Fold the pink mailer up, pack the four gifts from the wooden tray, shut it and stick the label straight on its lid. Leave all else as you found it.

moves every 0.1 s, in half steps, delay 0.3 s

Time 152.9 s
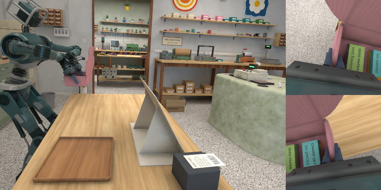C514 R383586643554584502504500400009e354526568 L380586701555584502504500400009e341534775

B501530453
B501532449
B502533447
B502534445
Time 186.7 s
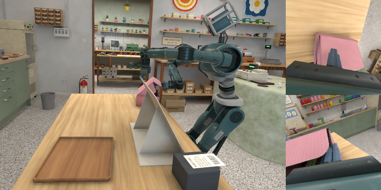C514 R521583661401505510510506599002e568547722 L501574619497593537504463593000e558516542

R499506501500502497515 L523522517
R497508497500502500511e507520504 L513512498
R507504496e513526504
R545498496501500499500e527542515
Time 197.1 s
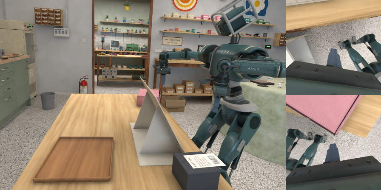C514 R543584660503600491434509575000e596525718 L589578482497600510521491597000e664523457

B498527530
B499523526
B499519522
B499516517
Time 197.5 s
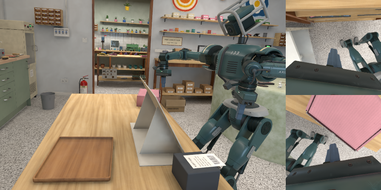C514 R542584634504600491426509567000e588525697 L607578462496599509510491599000e684523446

B499511512
B499506507
hold
hold
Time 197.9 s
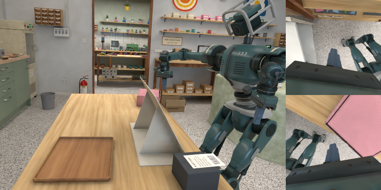C514 R542584618504600492422509562000e583525684 L619578451495599509503491600000e697523441

hold
hold
hold
L474504478479516510514
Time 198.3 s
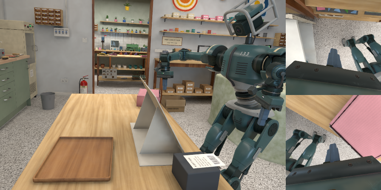C514 R542584616504600492421509561000e583525682 L621578450495600509502491600000e699523440

L447510457459534519509
L437512450449542523500
L437512450447544523505
L438510451445544525500
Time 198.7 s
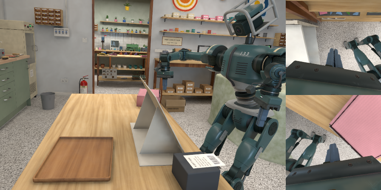C514 R542584616504600491421509561000e583525682 L618579447491600499511502599006e699523440

L438512451445544528508
L436512452445546528500
L436510452444546526505
L436510452444546526500
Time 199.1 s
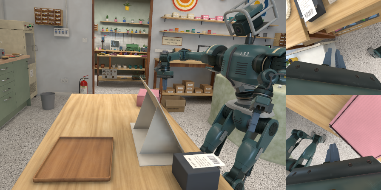C514 R542584616504600492421509561000e583525682 L604581436468589468537543583017e695523438

L437510453444544526504
L438510451447542526500
L443510456454540522500
L466508472471526513500
